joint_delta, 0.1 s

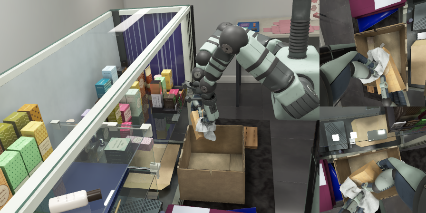R joints 112 30 66 108 56 -14 52, 446 -46 339, -26 72 -65, 41 -52 -75, 38, tips 13 13 105, 18 64 106, 3 64 105, -10 63 102. L joints 139 0 38 117 15 -23 157, 415 -9 353, 41 -58 -70, 56 -44 70, 0, tips 7 -39 103, 18 -39 104, 3 -46 109, -10 -38 102. Torso joints 823. Base. Camera 269 1230 1093, 24 -85 -46, -97 -21 -11

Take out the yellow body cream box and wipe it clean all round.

R500500500500500499500485t502530491i500480495m500491498r499496500 L489499498490496498497500t509475486i498515492m502517491r500500500 B500500500
